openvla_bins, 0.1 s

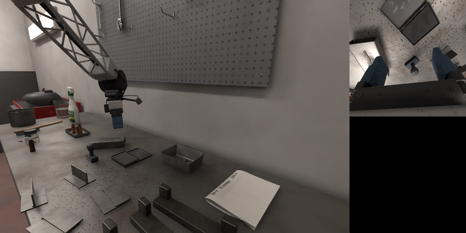R -249 34 763, 9 99 10, 29 7 -95, 89. Camera 1266, 0 -97 -24

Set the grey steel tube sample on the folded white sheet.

112 127 137 134 131 133 244
